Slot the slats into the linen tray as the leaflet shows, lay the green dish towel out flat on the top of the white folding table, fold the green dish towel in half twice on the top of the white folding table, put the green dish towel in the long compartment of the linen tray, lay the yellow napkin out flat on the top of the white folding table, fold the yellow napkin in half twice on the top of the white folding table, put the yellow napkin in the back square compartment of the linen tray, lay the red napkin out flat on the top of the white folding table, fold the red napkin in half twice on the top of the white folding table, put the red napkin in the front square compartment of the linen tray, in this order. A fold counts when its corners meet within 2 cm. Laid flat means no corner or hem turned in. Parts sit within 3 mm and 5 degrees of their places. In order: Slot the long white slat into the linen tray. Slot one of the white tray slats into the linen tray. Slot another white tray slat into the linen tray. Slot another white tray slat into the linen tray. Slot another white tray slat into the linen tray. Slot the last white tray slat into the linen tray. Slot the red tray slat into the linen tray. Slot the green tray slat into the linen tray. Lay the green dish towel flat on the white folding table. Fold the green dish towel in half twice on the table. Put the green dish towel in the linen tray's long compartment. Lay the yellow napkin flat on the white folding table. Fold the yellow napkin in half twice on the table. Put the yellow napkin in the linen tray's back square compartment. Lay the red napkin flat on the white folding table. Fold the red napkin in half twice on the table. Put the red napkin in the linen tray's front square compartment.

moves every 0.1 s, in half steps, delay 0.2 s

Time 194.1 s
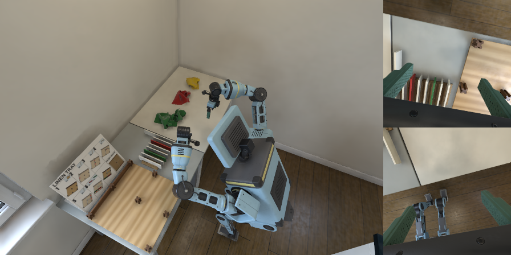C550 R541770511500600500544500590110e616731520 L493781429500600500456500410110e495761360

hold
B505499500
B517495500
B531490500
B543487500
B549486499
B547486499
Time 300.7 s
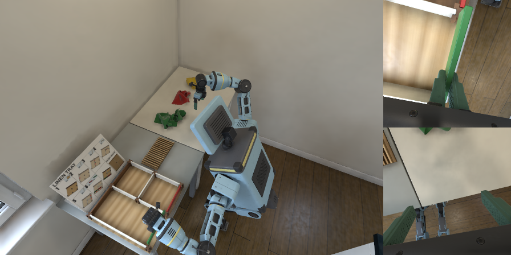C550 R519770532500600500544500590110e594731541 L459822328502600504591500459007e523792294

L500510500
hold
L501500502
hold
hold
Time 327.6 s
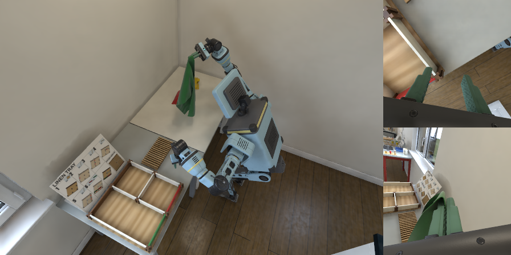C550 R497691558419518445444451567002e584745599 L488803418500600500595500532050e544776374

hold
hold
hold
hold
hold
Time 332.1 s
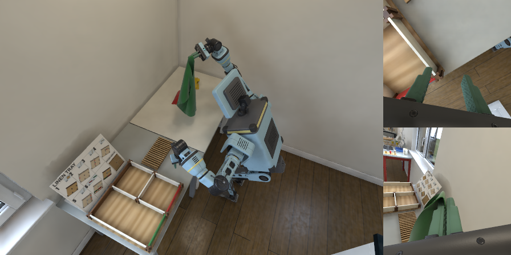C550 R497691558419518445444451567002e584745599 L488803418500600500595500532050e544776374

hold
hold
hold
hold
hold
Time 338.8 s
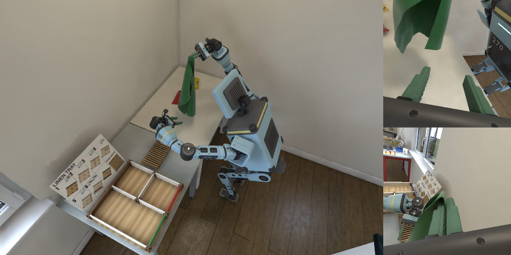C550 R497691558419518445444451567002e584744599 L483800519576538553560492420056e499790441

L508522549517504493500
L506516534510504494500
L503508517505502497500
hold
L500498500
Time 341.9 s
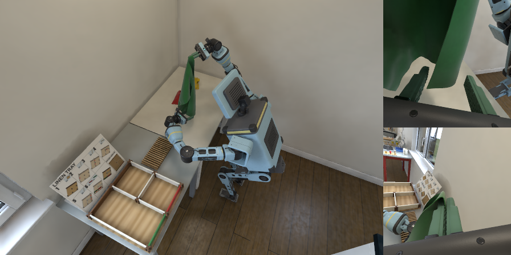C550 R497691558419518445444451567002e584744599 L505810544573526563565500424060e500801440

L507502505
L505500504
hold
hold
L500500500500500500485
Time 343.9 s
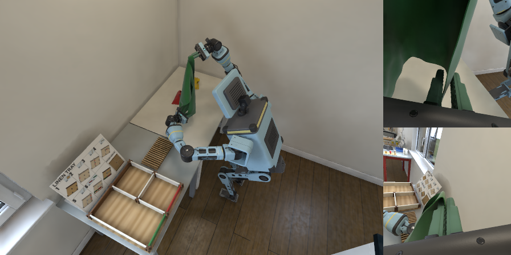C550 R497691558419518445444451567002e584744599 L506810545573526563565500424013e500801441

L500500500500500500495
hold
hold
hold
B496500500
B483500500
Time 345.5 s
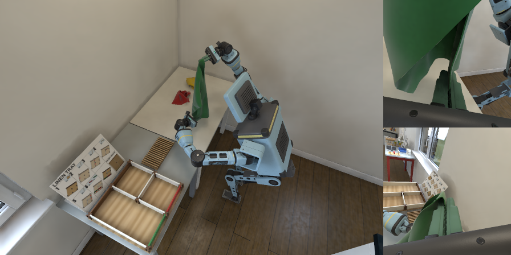C550 R514691550419518445444451567002e602744590 L524810536573526563565500424002e518801432

hold
hold
hold
hold
hold
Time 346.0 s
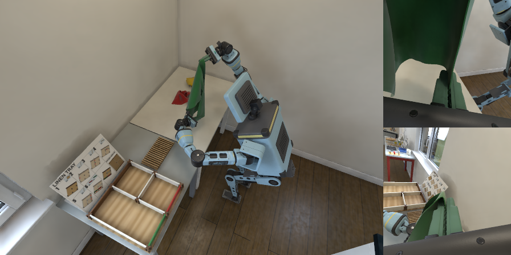C550 R515691549419518445444450566002e602744590 L524810536573526563565500424002e518801432

hold
hold
hold
hold
hold
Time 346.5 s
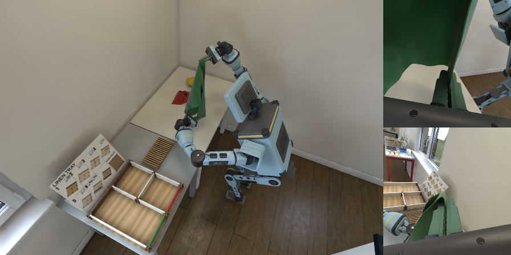C550 R515691549419518445444450567002e602744590 L524810536573526563565500424002e518801432

hold
hold
hold
hold
hold
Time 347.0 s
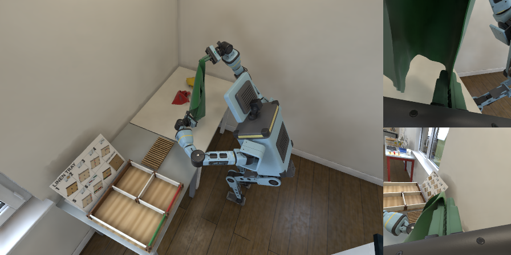C550 R515691549419518445444450567002e602744590 L524810536573526563565500424002e518801432

hold
hold
hold
hold
hold
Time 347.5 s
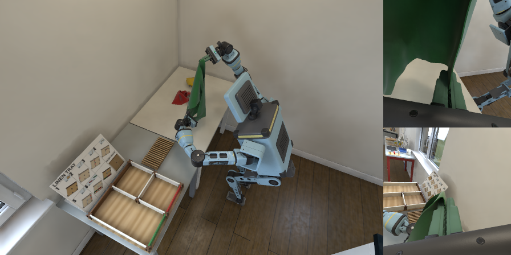C550 R515691549419518445444450567002e602744590 L524810536573526563565500424002e518801432

hold
hold
hold
hold
hold
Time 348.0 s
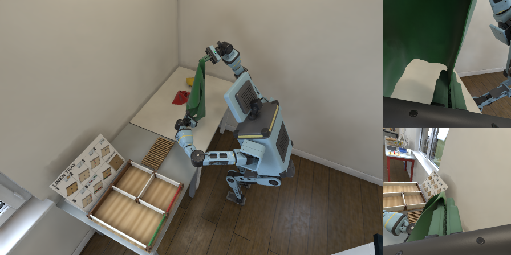C550 R515691549419518445444450567002e602744590 L524810536573526563565500424002e518801432

hold
hold
hold
hold
hold
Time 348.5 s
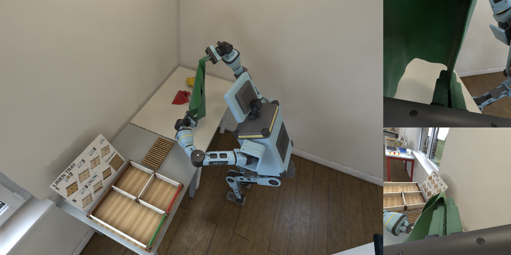C550 R515691549419518445444450566002e602744590 L524810536573526563565500424002e518801432

hold
hold
hold
hold
hold
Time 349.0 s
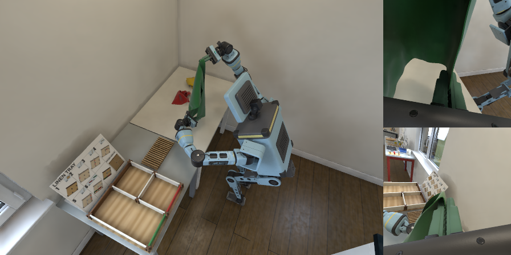C550 R515691549419518445444450566002e602744590 L524810536573526563565500424002e518801432

hold
hold
hold
hold
hold
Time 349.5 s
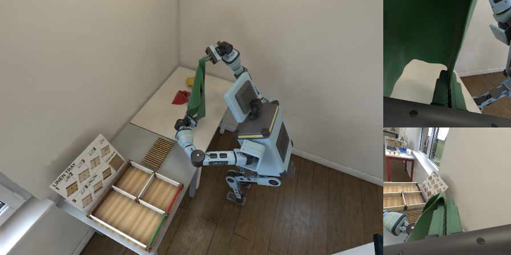C550 R515691549419518445444450567002e602744590 L524810536573526563565500424002e518801432

hold
hold
R501502513503502498500 L492500493499496505500
R503504529508504498500 L480500486496492509500
R503506537510504497500 L475498480494492513500
R503510540510506494500 L474498478493490516500
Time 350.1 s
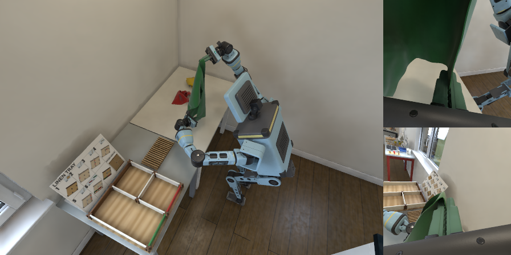C550 R515691551418520446444450566002e603744590 L523810535571528565567502426002e518799430

R503512545512506493500 L471496478494488517500
R504512546513506495500 L470494476492488518500
R505516548513506495500 L467492475491488519500
R504520551515508494500 L464492475491488519500
R506520554517508493500 L463490473492486521500
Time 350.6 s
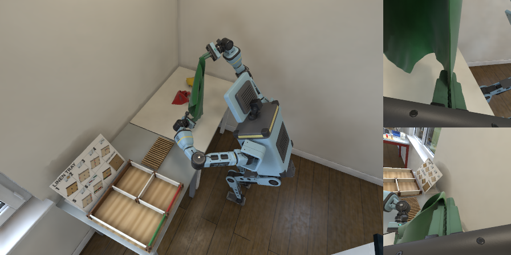C550 R516694563417529453445445563002e605742591 L515809529559543569574507433002e518793423

R506522554517508493500 L463486473493484523500
R506526554517508493500 L462482474491484524500e508460474
R504530555517508493500 L460478475490484522500
R503532556517508493500 L458476476491484524500
R502534555518508492500 L458476476489484525500
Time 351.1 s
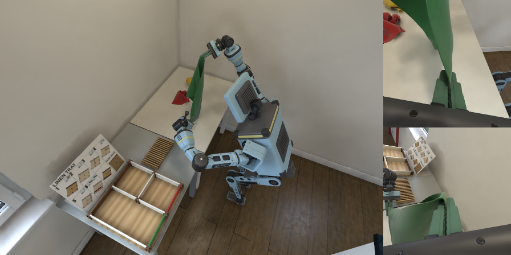C550 R517701578416541464446439558002e608741593 L505805521538559571580518442002e521783415

R503538554518508492500 L459470478489482525500
R505542553518510492500 L458466480489482525500
R502546552519510493500e515514526 L459464482489482525500
R501548550518508492500 L459464482490482527500e511460496
R500548548518508492500 L462462483490484527500
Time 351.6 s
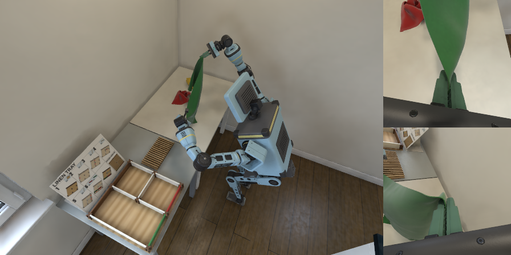C550 R518711593417552480445434551002e611744599 L493797515511572568582532453002e523774412

R499548542520508491500 L462458487489484525500
R498554540518508492500 L463462492489482525500
R497556539518508492500 L464458493489482525500
R496556537518508492500 L466458494489484525500
R496552533517508493500 L467458499489484525500e502480520
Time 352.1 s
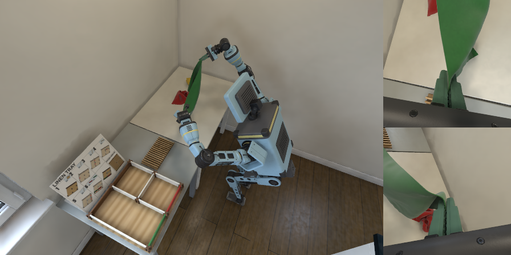C550 R517726606421561496444430543002e613750606 L482787511482578560580547462002e526764413

R497550530517508493500 L468458500491484524500e498490524
R495550526517508493500 L469458502491484524500e497490527
R494550525515506494500 L471458503492486521500e498490529
R494546522515506494500 L475458505492486521500e498490529
R493546520515506494500 L479462508492486521500
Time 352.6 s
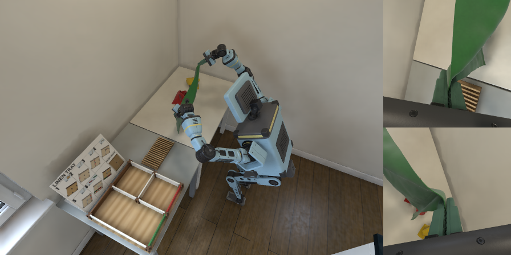C550 R516740614426566512442427536002e615756612 L474775511456577547573561468002e526760420

R495542515513506495500 L480464509492488518500e501486530
R496542514513506495500 L482468508493488516500e499494531
R495536512511506496500 L482470508495488515500
R494532510509504495500 L484474509495490515500
R494526506509504495500 L488476507495492515500
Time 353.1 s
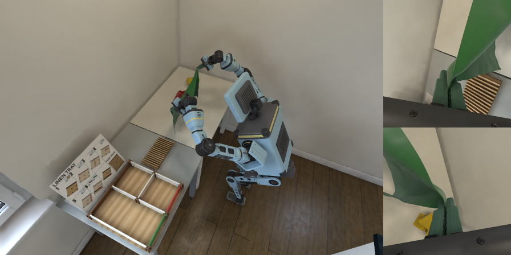C550 R514752619430567525440426530002e615761614 L468765513439571535565570472002e526757428

R497516502
L498496501
R500500500
hold
hold
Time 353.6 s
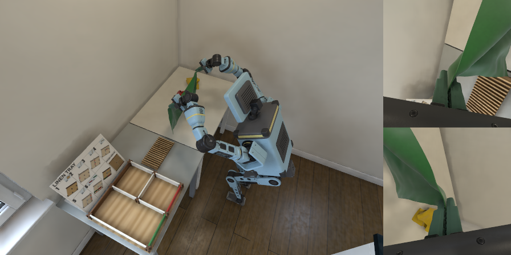C550 R513757620433567530439426528002e615762615 L466761514432567530561574473002e527755431

hold
hold
hold
hold
hold
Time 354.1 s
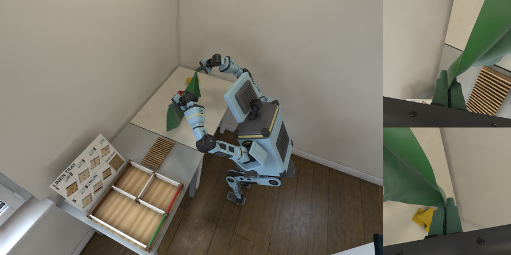C550 R513757620433567530439426528002e615762615 L466761514432567530561574473002e527755431

hold
hold
hold
hold
hold
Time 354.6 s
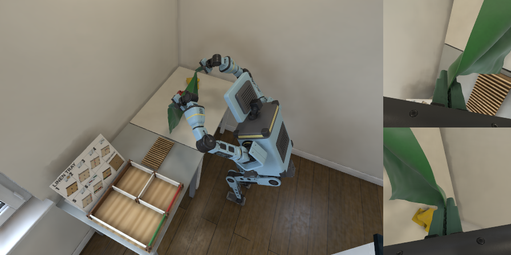C550 R513757620433567530439426528002e615762615 L466761514432567530561574473002e527755431

hold
hold
hold
hold
hold
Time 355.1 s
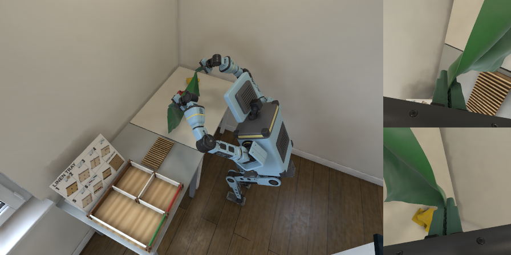C550 R513757620433567530439426528002e615762615 L466761514432567530561574473002e527755431

hold
hold
hold
hold
hold
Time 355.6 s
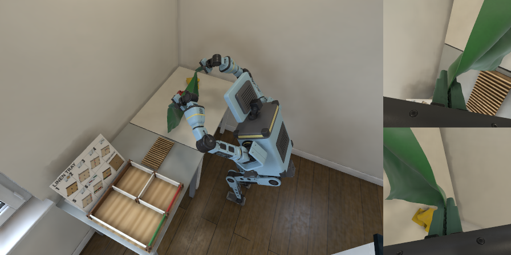C550 R513757620433567530439426528002e615762615 L466761514432567530561574473002e527755431

hold
hold
hold
hold
hold
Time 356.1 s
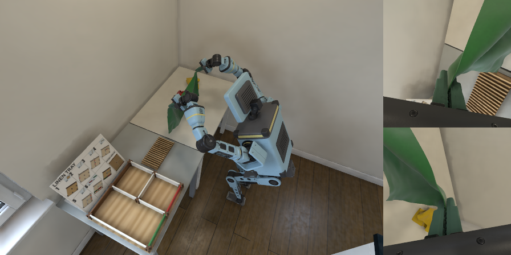C550 R513757620433567530439426528002e615762615 L466761514432567530561574473002e527755431

hold
hold
hold
hold
hold
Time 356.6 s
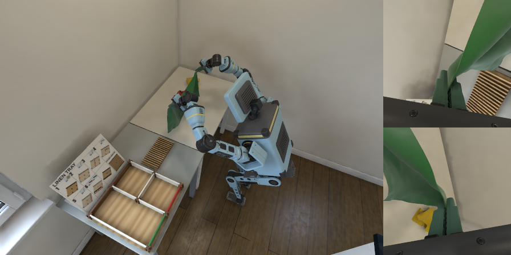C550 R513757620433567530439426528002e615762615 L466761514432567530561574473002e527755431

hold
hold
hold
R500516507499500498500 L492514502499500498500
R501532513500500496500 L484528505498500497500
R502542515499500494500 L481536507497500495500
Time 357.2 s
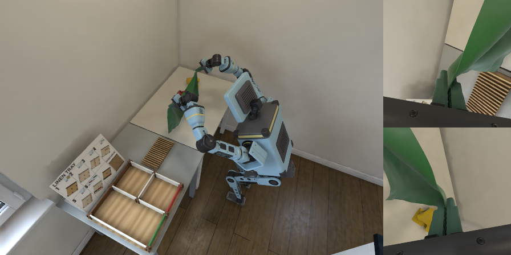C550 R513757620433568530438426528002e615762615 L465761514432567530561574473002e527755431

R506542510497500495500 L481540504497500495500
R516542504497500495500e519514517 L493542500498500497500
R525542499497498495500 L507544496500500496500
R530542492497498495500 L520542491499500494500
R531544486497500495500 L528540488497500495500
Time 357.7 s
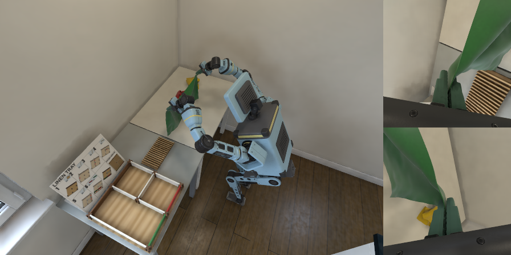C550 R516769623436571529435430529002e619767619 L462772515435571529565571471002e524760431

R532544484499500494500 L531540486498500497500
R530542485499500494500 L532542484498500497500
R531542486497500495500 L532542484497500495500
R533542485497500495500 L531540486499500494500
R534544487497500495500 L531540486499500494500
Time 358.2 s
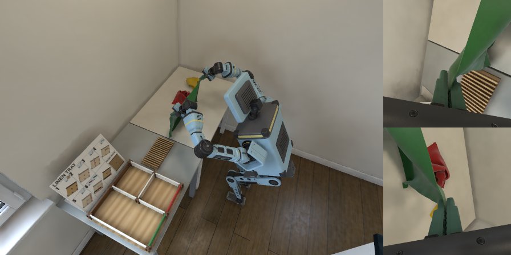C550 R524780619439575527432433530002e626773625 L470783511438574527567568470002e524764424

R533542485e531512514 L530540485497500495500
R535542484497500495500 L533540485497500495500
R535542484 L534540487
R532544484499500494500 L533542485497500495500
R530542485499498494500 L533540485497500495500
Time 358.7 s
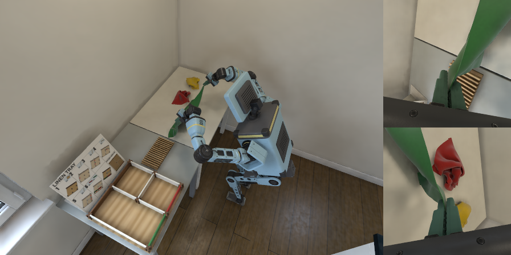C550 R534792615442578526429437532002e634778628 L479795508442577526570564469002e523768418

R530542485497498495500 L531540486499500494500
R533542485497500495500 L531540486499500494500
R533544485 L531538486497500495500e503508485
R532542484498500497500e525512506 L533538485
R532542484497500495500 L532538484498500497500
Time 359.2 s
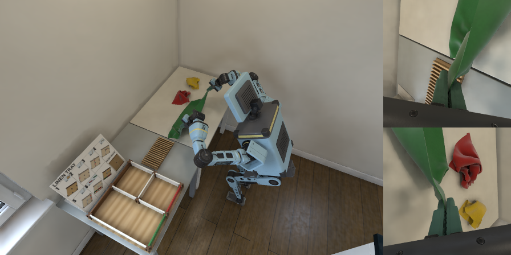C550 R543804611446580524427440533002e640783631 L488806504445580525573560468002e524771413

R529540483497500495500 L530540485499500494500
R530544485499500494500 L530544485497500495500
R533542485499500494500 L530542485497500495500
R535540484497500495500 L530540485497500495500
R533540485497500495500 L530538485497500495500
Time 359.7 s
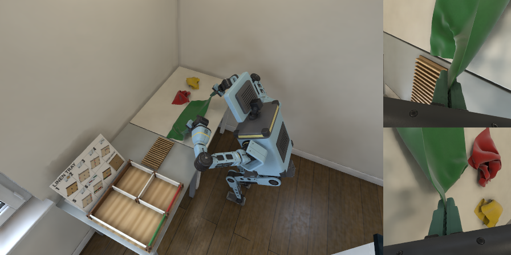C550 R552816607449583523424444533002e646786632 L497817500448582523575557466002e524775409

R533540485497500495500 L532538484497500495500
R533540485 L534538483499500494500
R531536486498500497500 L533538485
R528532488497500495500 L531536486498500497500
R523530489499500494500 L530530487497500495500
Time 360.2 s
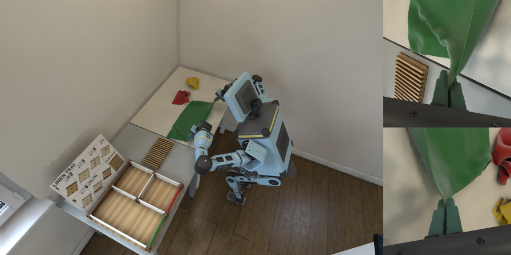C550 R561827603452585521422448535002e652790633 L506828495452585522578553465002e524780406

R523528489499500494500 L527526487497500495500e501504495
R525528488497500495500e512502500 L525524488497500495500
R525526488497500495500 L524524490499500494500
R523524489497500495500 L523522489499500494500
R522524487497500495500 L525522488497500495500e501500497
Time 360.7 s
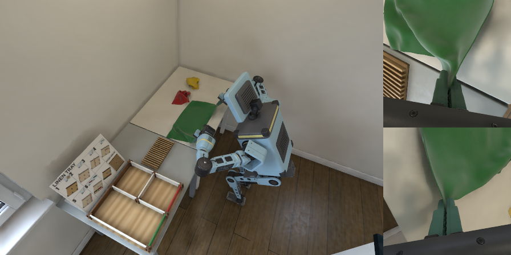C550 R568835599456588520420452536002e655792633 L514836492456587520580548464002e524782405

R522524487497500495500 L525524488497500495500
R523524489 L526524489497502495500
R524526490500500496500 L525524488497500495500
R523522489499500494500 L522520490498500497500
R515512494 L513510495
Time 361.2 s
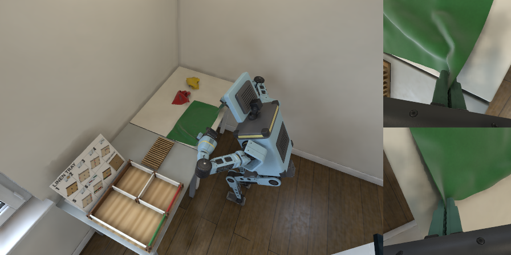C550 R575842596460590518418456537002e658794633 L521842489460590518582544463002e524784404

R503504498 L503502498499500498500
hold
L500500500
hold
hold
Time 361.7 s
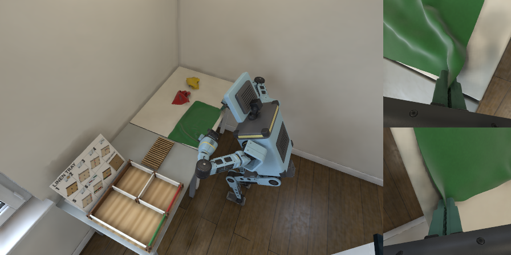C550 R577844595462591518417458537002e659794633 L523844488461591517583542463002e524785404

R491486508501500502500 L491488508501500502500
R477472516500500504500 L479472515502500503500
R467458524500500504500 L467458519503500505500
R461448528503498505500 L458450520503500505500
R457442530504500507500 L455446522504500507500e502472508
R456442532504500507500 L454442524504500507500
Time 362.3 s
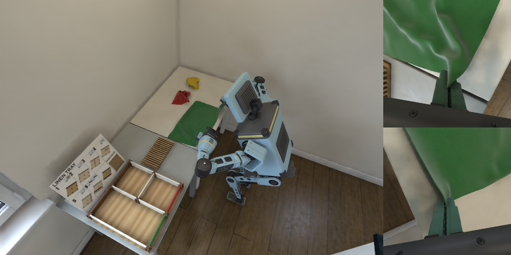C550 R572837599459590518418456537002e657792633 L517837491459589519581545463002e524782405

R459442533505500509500 L457442525502500508500
R459440533503500510500 L458442522503500510500
R458440531502500508500e480476498 L457442525505500509500
R456440528504500507500 L454442529504500507500
R457440530504500507500 L453442527502500508500
